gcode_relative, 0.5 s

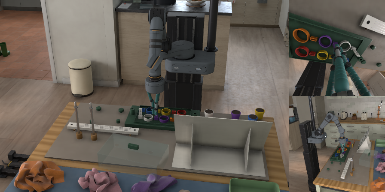R 489 -101 83, 0 0 -100, 87 -50 0, 6. Base. Camera 2207 186 1141, -86 -17 -48, -19 98 -2

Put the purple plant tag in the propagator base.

G91 G1 X0.0 Y-0.1 Z-4.3 A0.0 B0.0 C0.0 S6.0
